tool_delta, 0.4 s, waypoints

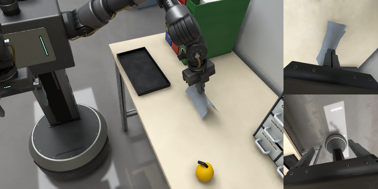R -342 519 414, 0 100 0, -94 0 -34, 110. L 235 668 617, 26 96 -4, 89 -23 39, 2. Camera 769, 0 75 66, 100 0 0

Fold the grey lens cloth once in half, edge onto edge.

R500500500 L492509496478487523498
